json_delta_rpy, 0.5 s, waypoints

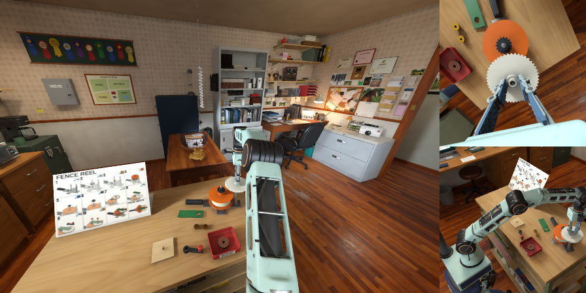R 602 -275 181, 0 0 -100, 91 -42 0, 31. Camera 5 97 683, 84 -37 -39, -40 -92 0

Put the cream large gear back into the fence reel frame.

{"arm": {"position": {"x": 0.4, "y": 0.5, "z": -5.2}, "grip": 0.14}}
